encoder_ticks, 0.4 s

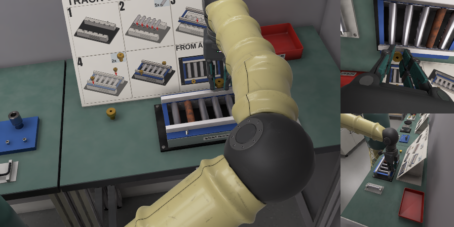R joints 124 18 62 87 124 77 10, 781 28 935, 0 1 -100, -73 69 0, 22. Torso joints 430. Camera 219 -543 1700, 38 55 -74, 77 -63 -7
3463,2257,2749,3041,3459,2928,2166,22,430

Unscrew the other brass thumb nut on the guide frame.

3445,2265,2775,3040,3439,2944,2014,0,430
